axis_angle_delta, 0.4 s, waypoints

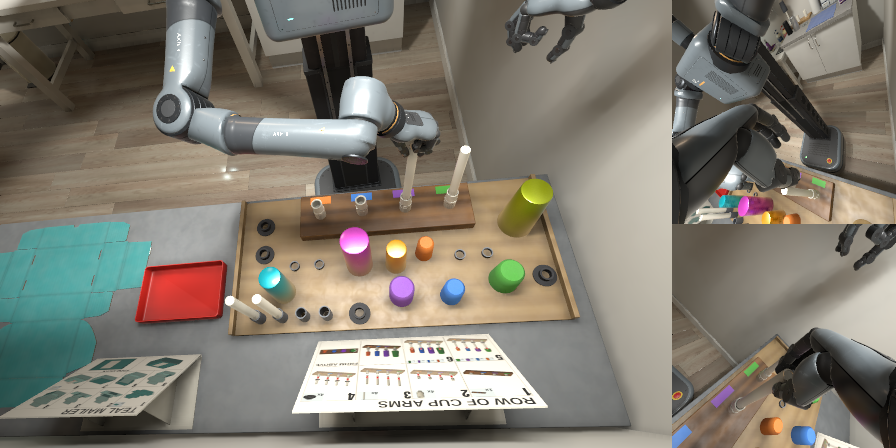R 381 142 308, 0 0 -100, -17 99 0, 12, tips 17 31 123, 25 59 125, 6 60 124, -14 43 56. L 324 361 472, 2 0 -100, 77 64 1, 42, tips 17 -17 124, 26 -76 125, 6 -76 125, -13 -41 67. Base. Camera 848 23 948, -44 -9 -89, 9 99 -14

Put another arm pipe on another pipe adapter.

right position: 0.1 -0.3 -0.7; rotation: 0.75 0.28 0.60 0.9; gripper: 0.0; thumb: 0.3 2.1 -0.7; index: -0.1 -1.2 -0.4; middle: 0.0 -0.8 -0.3; ring: 0.0 0.0 0.1
left gripper: 4.3; thumb: 0.0 0.0 0.0; index: 0.0 -0.1 0.0; middle: 0.0 0.0 0.0; ring: 0.0 0.0 0.0
base: 0.0 0.0 0.0
